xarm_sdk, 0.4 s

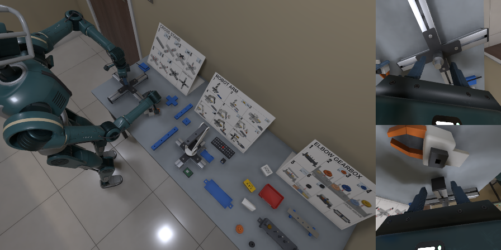R 490 62 51, -23 53 -82, -91 -42 -1, 60. L 415 225 114, 0 0 -100, 16 99 0, 60. Base. Camera 438 -701 1158, 20 41 -89, 93 -35 5
right.set_servo_cartesian([489.8, 62.3, 51.1, -179.1, 35.2, -64.7])
right.set_gripper_position(460)
left.set_servo_cartesian([414.9, 224.7, 113.6, -180.0, -0.1, 171.1])
left.set_gripper_position(461)
base.move(0.0, 0.0, 0.0)

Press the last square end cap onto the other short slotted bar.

right.set_servo_cartesian([477.0, 12.9, 105.0, -170.7, 21.3, -48.5])
left.set_servo_cartesian([409.6, 255.0, 159.1, -180.8, 4.2, 178.4])
base.move(-0.1, 0.2, 0.0)
